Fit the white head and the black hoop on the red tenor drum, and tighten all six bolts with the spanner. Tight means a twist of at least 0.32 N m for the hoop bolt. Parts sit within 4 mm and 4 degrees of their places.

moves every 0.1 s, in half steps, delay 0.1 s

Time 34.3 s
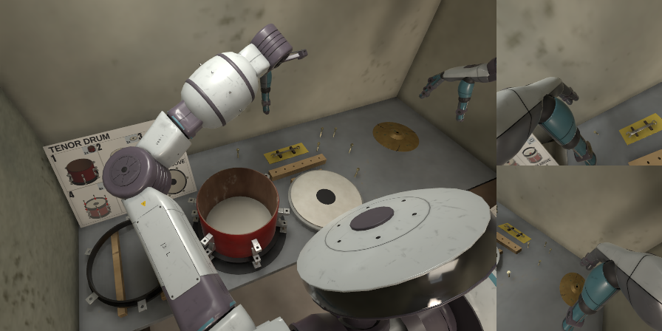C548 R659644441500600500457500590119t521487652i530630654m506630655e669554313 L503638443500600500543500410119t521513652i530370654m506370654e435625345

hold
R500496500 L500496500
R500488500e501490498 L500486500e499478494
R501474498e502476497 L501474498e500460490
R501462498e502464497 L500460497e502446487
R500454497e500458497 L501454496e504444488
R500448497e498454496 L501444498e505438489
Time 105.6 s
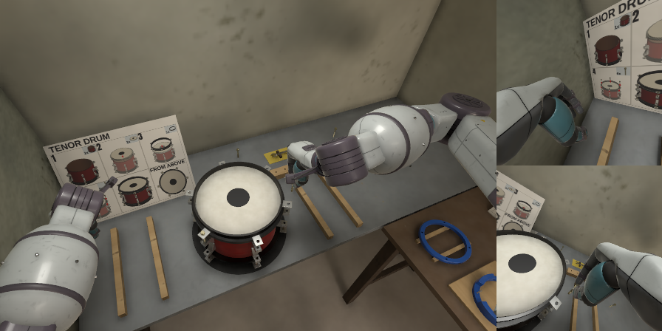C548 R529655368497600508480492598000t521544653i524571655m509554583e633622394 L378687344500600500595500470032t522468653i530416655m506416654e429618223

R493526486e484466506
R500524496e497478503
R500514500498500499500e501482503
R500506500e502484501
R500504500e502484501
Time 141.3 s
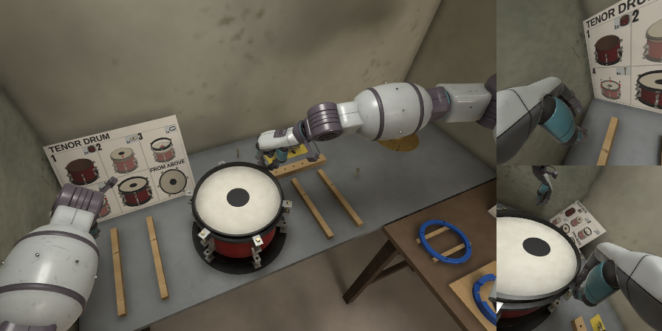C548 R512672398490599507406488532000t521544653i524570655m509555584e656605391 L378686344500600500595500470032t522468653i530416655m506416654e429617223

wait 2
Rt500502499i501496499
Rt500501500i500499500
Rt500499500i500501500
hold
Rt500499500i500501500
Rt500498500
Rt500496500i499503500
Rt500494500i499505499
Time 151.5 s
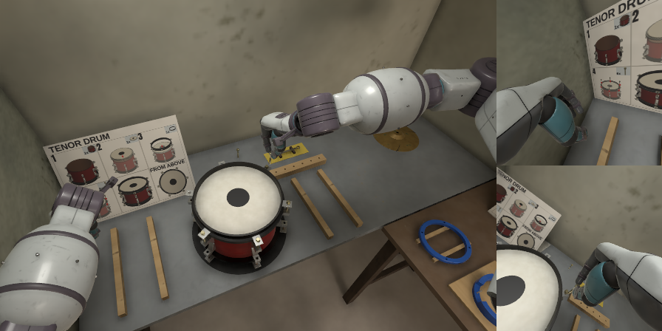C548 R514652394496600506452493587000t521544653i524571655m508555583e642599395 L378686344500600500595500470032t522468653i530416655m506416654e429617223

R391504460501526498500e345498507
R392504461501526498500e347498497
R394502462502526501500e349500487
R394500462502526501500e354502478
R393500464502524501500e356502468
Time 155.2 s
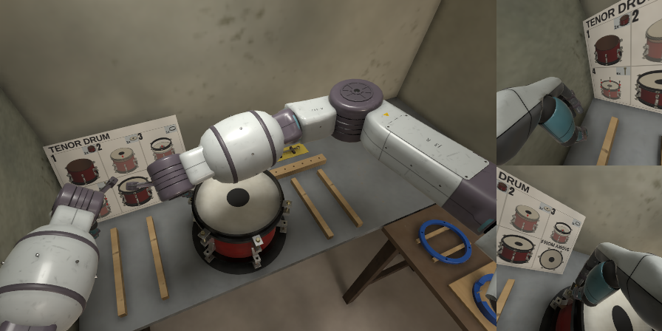C548 R451671372500600506502494600000t521544653i524571655m508555583e558605380 L378686344500600500595500470032t522468653i530416655m506416654e429618223

R500500500
hold
hold
R501500498503500503500
R503500497504500506500
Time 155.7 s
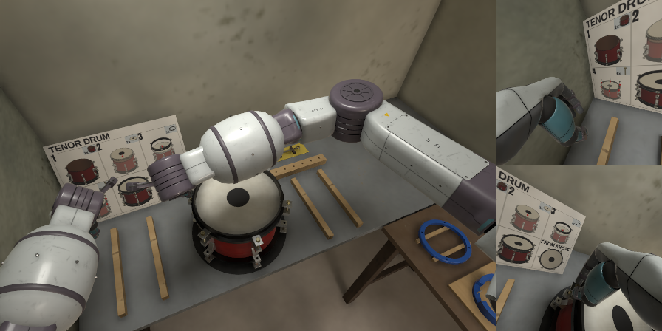C548 R451672372500600506502494600000t521544653i524571655m508555583e558605380 L378686344500600500595500470032t522468653i530416655m506416654e429618223

R503502497505500504500
hold
R498504499
hold
R498504499501500498500
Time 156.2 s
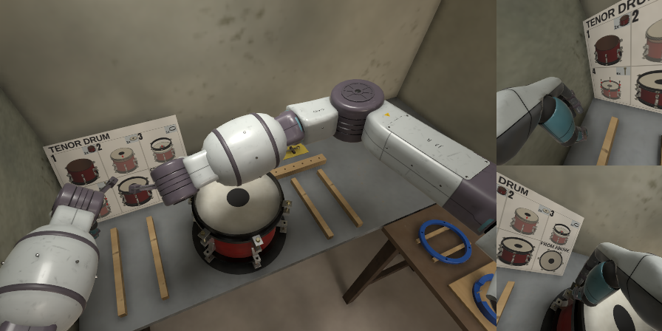C548 R452672372497600509502491600000t521544653i524571655m508555583e559605380 L378686344500600500595500470032t522468653i530416655m506416654e429618223

R500502500
R501502498m500500501
R501502498
R501502498498500499500
R500502500
hold
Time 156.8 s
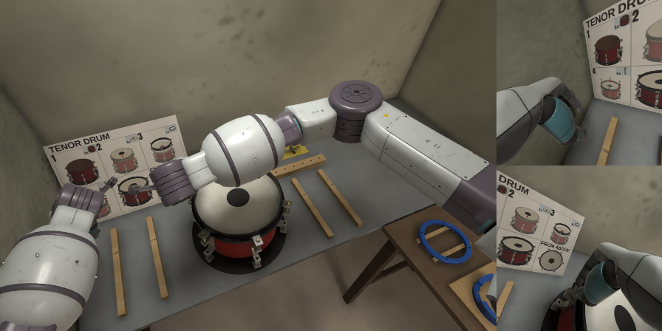C548 R451672372498600509502491600000t522545652i524572655m509555584e558605380 L378686344500600500595500470032t522468653i530416655m506416654e429618223

hold
R501502498i500497499
Rt500501500i500499500
Rt500499500i500501500
hold
Rt500498500
Rt500498500i500501500
Rt500497500i499502500
Rt500498500i499503500
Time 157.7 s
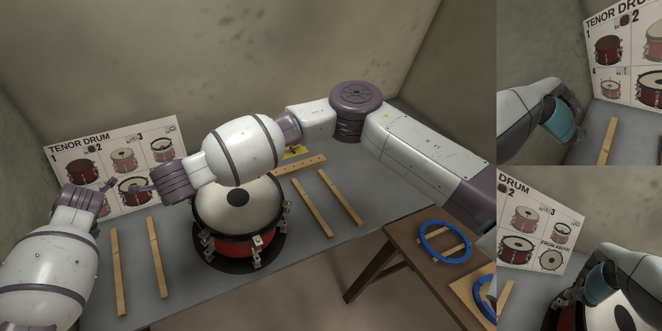C548 R451673372498600509502491600001t521543652i524574655m509555584e558606380 L378686344500600500595500470032t522468653i530416655m506416654e429618223

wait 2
Rt500499501i500501500m500500503
Rt500498501
Rm500501504
Rt500498500m500500503
Rm500500503
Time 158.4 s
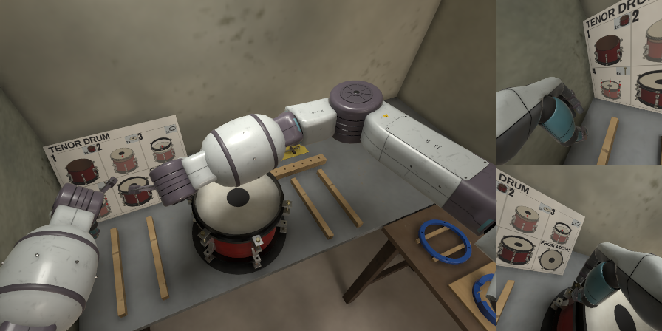C548 R451673372498600509502491600005t521540653i524577655m509555587e558606380 L378686344500600500595500470032t522468653i530416655m506416654e429618223

R500496500m500500503
R500492500
R501482498m500500502e500486500
R500472500t501499500i500502500e502480501
R503454508500496500500t500497500i499504500m500499501e513472506
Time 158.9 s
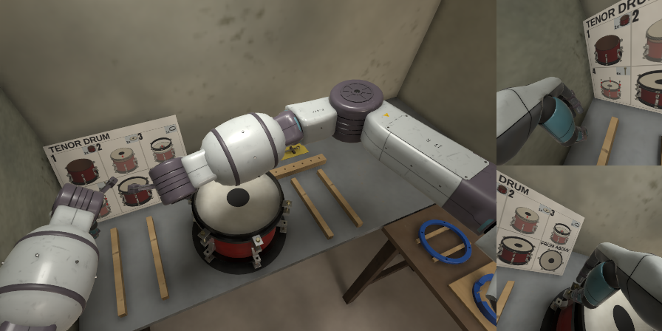C548 R451671372499600509502491600007t521539653i524577655m509555591e559605380 L378686344500600500595500470032t522468653i530416655m506416654e429618223

R511444523500488500500m500499501e530466516
R524446553500474500500e568462534
R539458582498458499500t500499500i500501500e603470548
R544462600498450499500e624476551
R547464603497446501500e627486546
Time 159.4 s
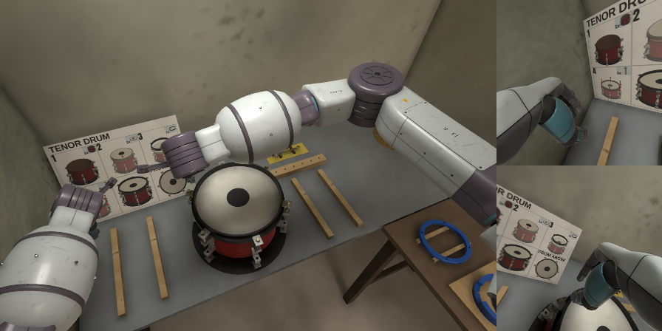C548 R454660379498600509488491599011t521536653i523581655m509554593e571596386 L378686344500600500595500470032t522468653i530416655m506416654e429617223

R546472605497444501500e630492538
R546480605499444502500e625498530
R545490607499444502500e618506522
R547498608499444502500e603512515
R548514606499444502500e588518510
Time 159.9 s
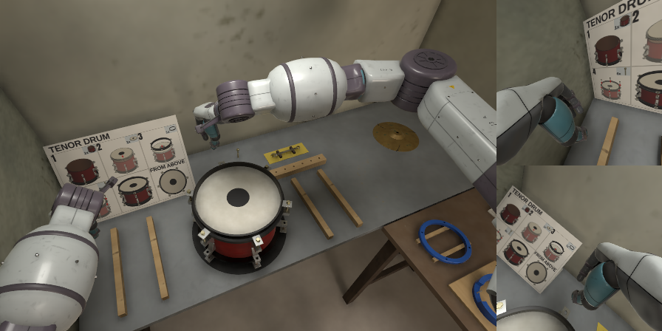C548 R467652408495600506439492579011t521536653i523581655m509554593e601594395 L378686344500600500595500470032t522468653i530416655m506416654e429617223

R544526604499446502500
R538556593499454502500
R531578581499460502500
R527592570499464502500
R529592566499466502500e503550499
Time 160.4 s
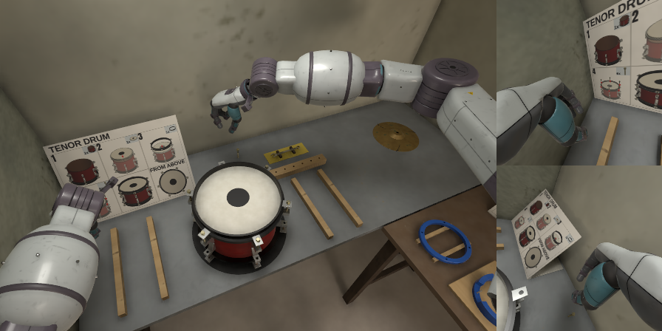C548 R477662433494600503411493545011t521536653i523581655m509554593e616602397 L378686344500600500595500470032t522468653i530416655m506416654e429617223

R530594564500466500500
R530590564500466500500
R524588553500472500500
R519578540502480501500
R508564521502488501500
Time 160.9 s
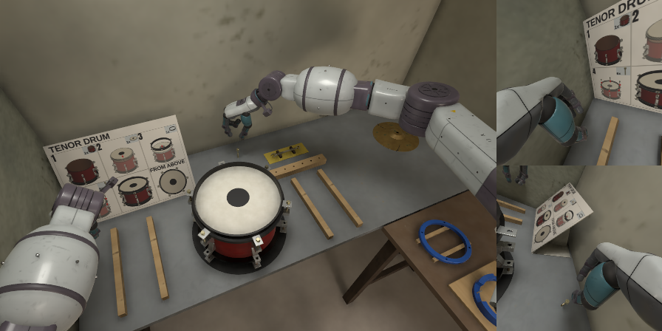C548 R484686449494600500402494517011t521536653i523581655m509554593e613617396 L378686344500600500595500470032t522468653i530416655m506416654e429617223

R505550509e486524496
R500528500e492508498
hold
hold
R502502501
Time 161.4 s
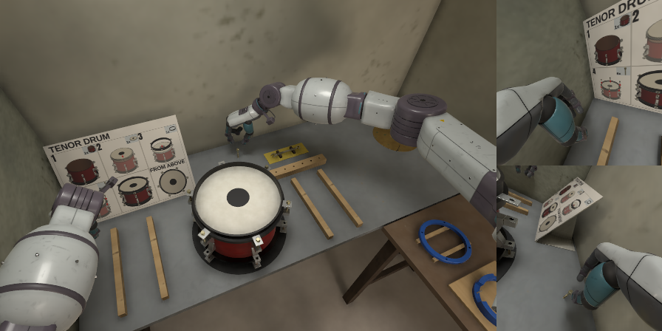C548 R485696452493600501401493511011t521536653i523581655m509554593e610623394 L378686344500600500595500470032t522468653i530416655m506416654e429617223

R500504500
R499518502500506500500
R497530503500510500500
R499534502500510500500
R499526502500506500500
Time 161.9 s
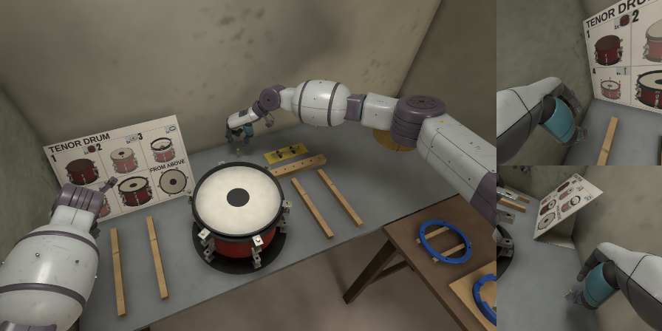C548 R485700452493600501401493515011t521536653i523581655m509554593e610624394 L378686344500600500595500470032t522468653i530416655m506416654e429617223

R500522500
R500520500
R498520499
R497518501
R497512501
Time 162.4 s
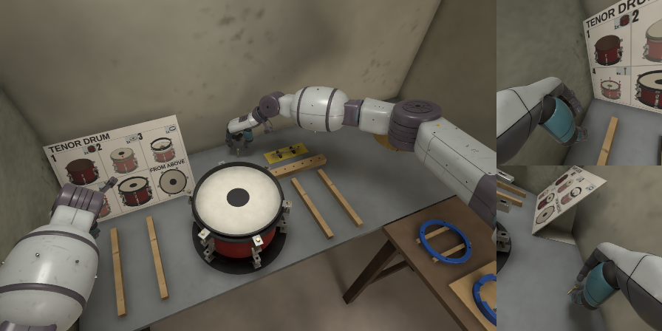C548 R485706452493600501402493518011t521536653i523581655m509554593e609627393 L378686344500600500595500470032t522468653i530416655m506416654e429617223

hold
hold
hold
Rt500503500i500496500
Rt500505500i500494500
hold
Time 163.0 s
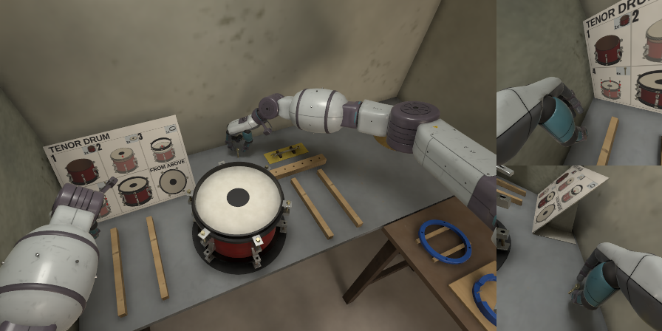C548 R485707452493600501402493518011t521536653i523580655m509554593e608628393 L378686344500600500595500470032t522468653i530416655m506416654e429617223

Rt500504500i501494500
Rt500504500i501494500
Rt500504500i501494500
Rt500504500i501494500
Rt500502499i500496498
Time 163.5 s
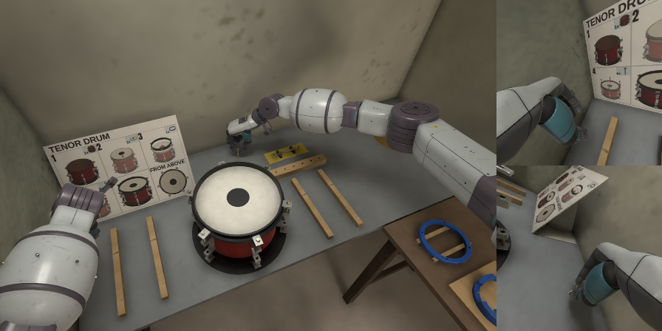C548 R485707452493600501402493518001t521542653i524572656m509554593e608628393 L378686344500600500595500470032t522468653i530416655m506416654e429617223

Rt501505498i501493497m500500497
Rt501507498m500499496
Rt501508498i501494498
Rm500500496
Rm500500496
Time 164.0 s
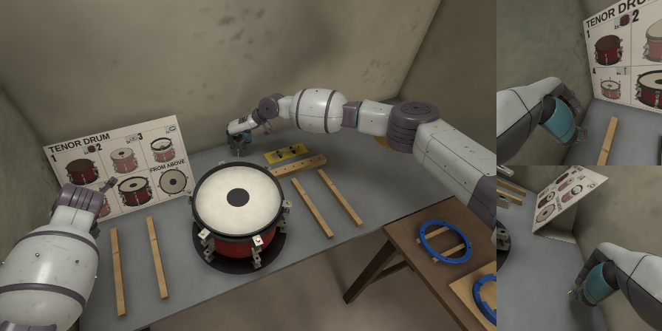C548 R485707452493600501402493518000t521543653i524570655m509553589e608628393 L378686344500600500595500470032t522468653i530416655m506416654e429617223

Rm500500496
Rm500500496
R500496500t501506499m500500496
R500488500t501505499i501495499m500500496
R500474500i501496499m500501498e508478506
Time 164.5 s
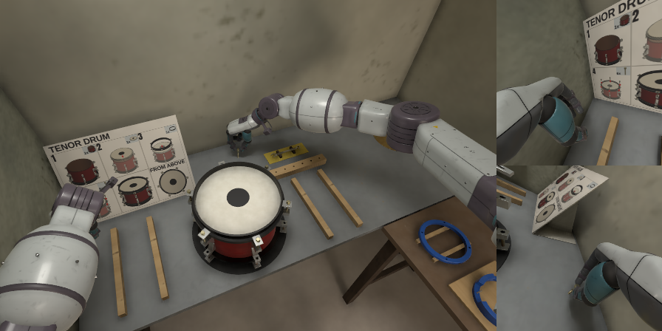C548 R485707452493600501402493518000t521543653i524570655m509554583e608628393 L378686344500600500595500470032t522468653i530416655m506416654e429617223

R500458500t501504499
R499444493500498500500
R498436481500492500500m500500501
R492434461500480500500i500497499
R487434439500468500500m500500502
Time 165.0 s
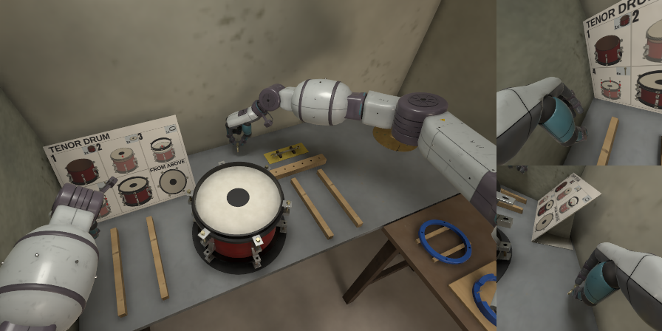C548 R485696451493600501401493515000t521543653i525570655m509555581e611622395 L378686344500600500595500470032t522468653i530416655m506416654e429618223

R483432424498460499500e501476503
R481432418498458499500
R479430417498458499500
R481432418498458499500
R480432420498456499500
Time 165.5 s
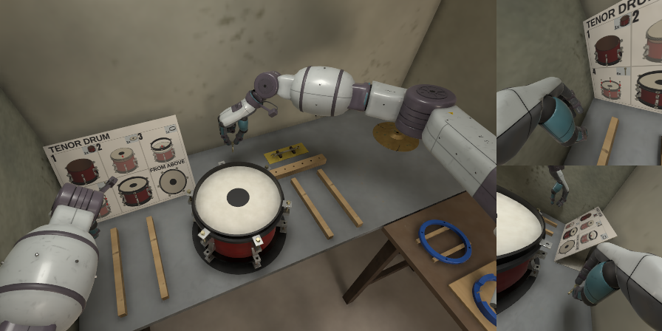C548 R481678432493600500402493482000t521543653i524570655m509555583e612617396 L378686344500600500595500470032t522468653i530416655m506416654e429617223

R480432420498456499500e469476501
R480432420496458498500
R481434423498460499500
R484446431498464499500
R486462445498470499500
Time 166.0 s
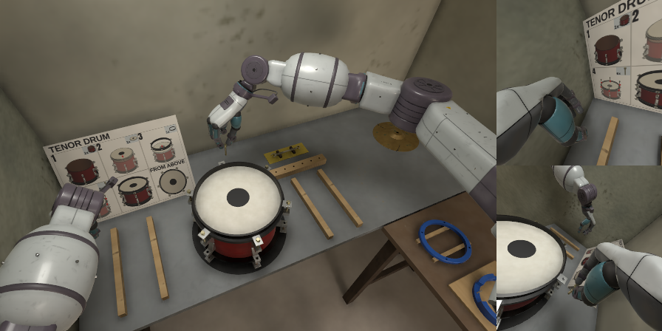C548 R476661411494600497415493447000t521543653i524570655m509555583e606612396 L378686344500600500595500470032t522468653i530416655m506416654e429618223

R490488464496480498500
R493514481499490497500
R497524492498496499500e492504498
R498518499
R500510500
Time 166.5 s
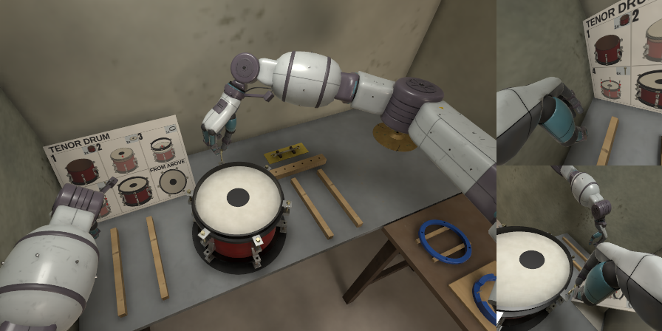C548 R474659402495600496425494435000t521543653i524570655m509555583e601611395 L378686344500600500595500470032t522468653i530416655m506416654e429618223

hold
R500502500
hold
hold
hold
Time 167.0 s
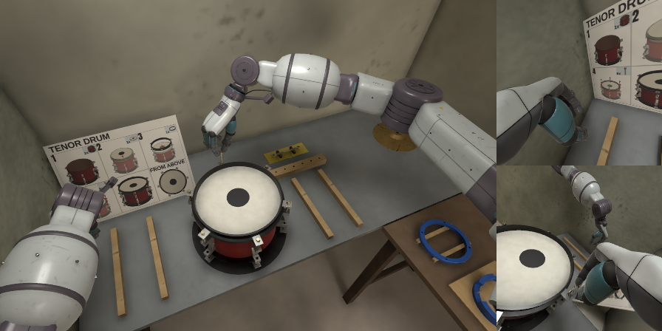C548 R474660402495600495425493435000t521543653i524570655m509555583e601612395 L378686344500600500595500470032t522468653i530416655m506416654e429617223

R502502501501500498500
R503504503
R501506503
R500508500
R498508499
R498506499
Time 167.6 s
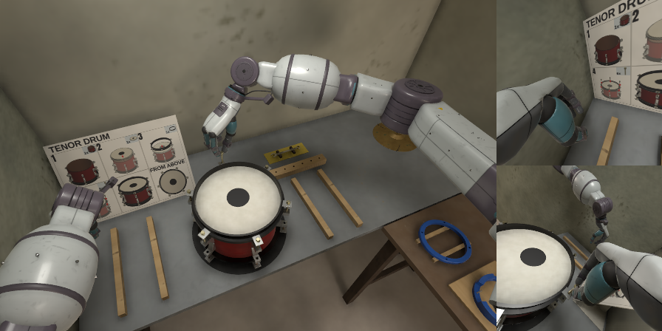C548 R474661403495600496424494435000t521543653i524570655m509555583e601612395 L378686344500600500595500470032t522468653i530416655m506416654e429617223

R498504499
R498506499
R498510499
R500516500
R502524501
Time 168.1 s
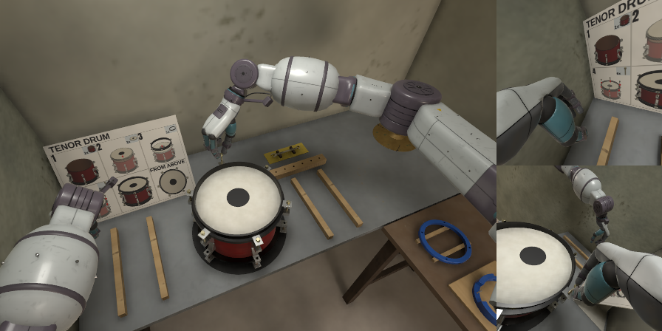C548 R474663403495600496425494435000t521543653i524570655m509555583e600613394 L378686344500600500595500470032t522468653i530416655m506416654e429617223

R501532503
R499532502
R498526499
R498518499
R500512500
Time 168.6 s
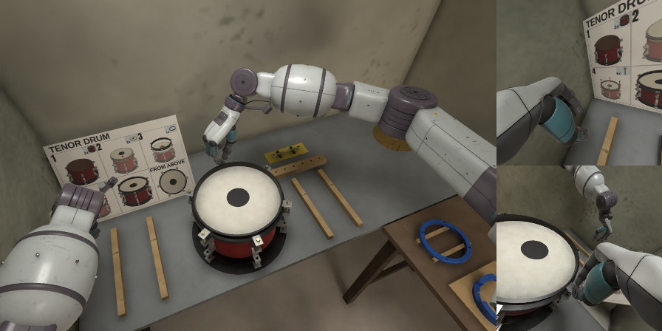C548 R474670403495600496425494435000t521543653i524570655m509555583e600617394 L378686344500600500595500470032t522468653i530416655m506416654e429617223

hold
hold
hold
R500500500504500502500
R503500499503500503500
R503502499502500505500e512496503
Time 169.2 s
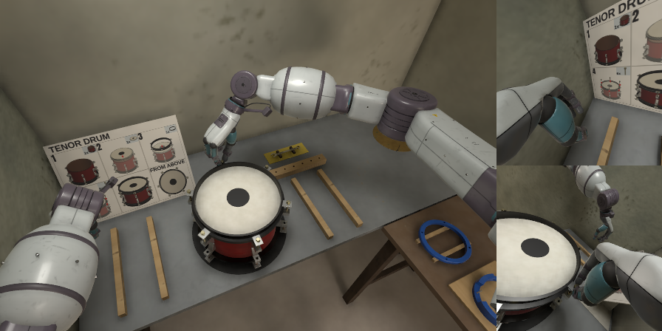C548 R474672403495600497425494435000t521543653i524570655m509555583e600618394 L378686344500600500595500470032t522468653i530416655m506416654e429617223

hold
R500502500499500502500
R500504500
hold
hold
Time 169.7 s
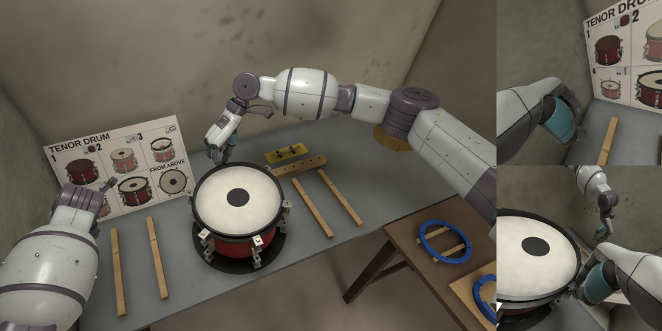C548 R474672403493600497425492435000t521544653i524570655m509555583e602617394 L378686344500600500595500470032t522468653i530416655m506416654e429617223

R499502502497500497500
R497504503496500494500
hold
Rm500500501
hold
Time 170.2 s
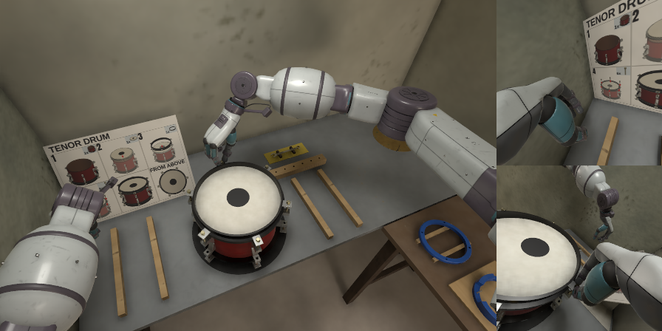C548 R474672403495600495425493435000t522544653i524570655m509555584e600617394 L378686344500600500595500470032t522468653i530416655m506416654e429617223

R499502502
Rt500503499
Rt500501500i500499500
Rt500499500i500501500
hold
Rt500499500i500501500
Rt500498500i500501500
Rt500496500i499503500
Rt500495500i499505500
Rt500495500
Rt500498500i500502500
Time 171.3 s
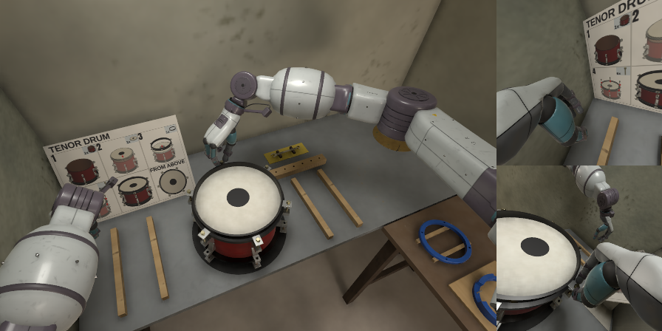C548 R473673403495600495425493435004t522540653i524574655m509555584e600617394 L378686344500600500595500470032t522468653i530416655m506416654e429617223

Ri500501500m500500503
Rt500502500m500498504
Rm500498505
Rt500501500m500499504
hold
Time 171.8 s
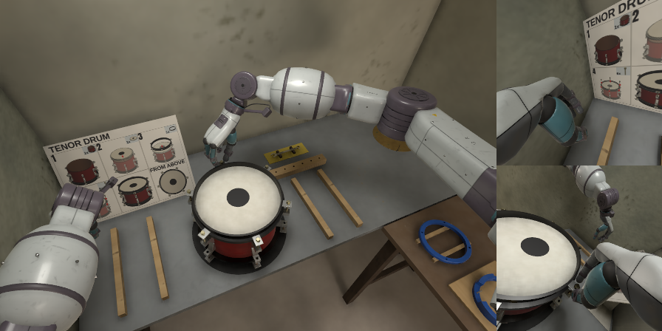C548 R473673403495600495425493435006t522539653i524577655m509553588e600617394 L378686344500600500595500470032t522468653i530416655m506416654e429617223

R500496500m500501502
R500492500m500501502
R502482501m500501502
R502474501498498499500t500501500i500497500m500501502
R500462500500490500500t500504500i501494500
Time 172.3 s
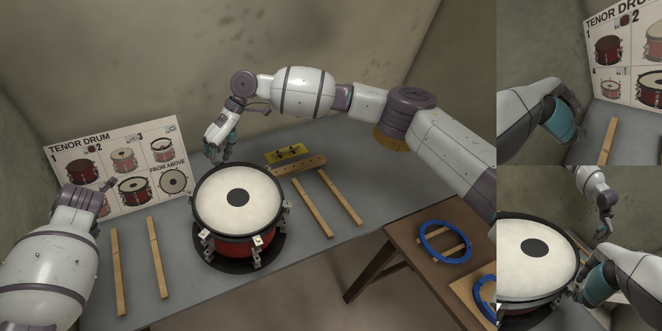C548 R473671403495600495425493435006t522539653i524577655m509554592e600617394 L378686344500600500595500470032t522468653i530416655m506416654e429617223

R498458499500480500500
R497470497501462498500t500504500i501494500
R495490496503446497500t500504500i501494500e425486485
R494500495503436497500t500504500i501494500e409486478
R493500497504434497500t499504500i500495500e403484472
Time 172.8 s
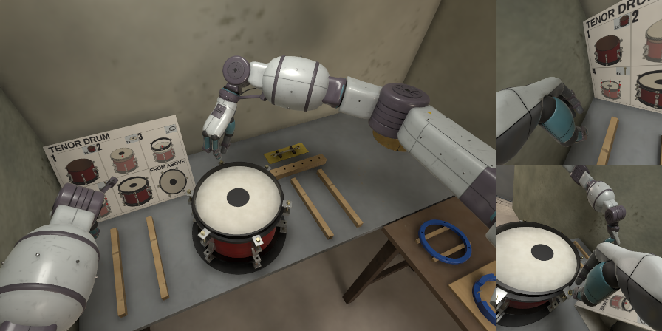C548 R474663403496600495444494418000t522544653i525570655m509555593e591614392 L378686344500600500595500470032t522468653i530416655m506416654e429617223

R494500495503434497500t500504500e402484468
R496502494504434495500t500504500
R499500493504434495500t500505500
R496500494505434498500t500503499i500498499
R496500494505434498500t501505499i501496499m500500498
